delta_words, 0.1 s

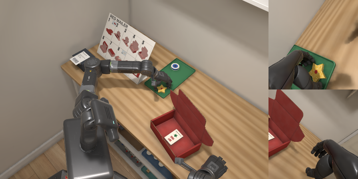R 301 1014 394, 16 97 16, 68 -23 70, 44, tips 15 17 124, 21 77 125, 4 76 125, -12 77 121, -27 79 110. L 165 1222 996, 0 100 3, -98 1 -22, 64, tips 15 -7 124, 21 -86 125, 4 -86 125, -13 -87 121, -28 -89 109. Base. Camera 2045, -1 78 63, 100 1 0

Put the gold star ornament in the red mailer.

R right 0 close 1t500501500i500500500m500500500r500500500l500500500 L down 4 tipaway 0 open 1t500501500i500500500m500500500r500500501l500500500 B500500500
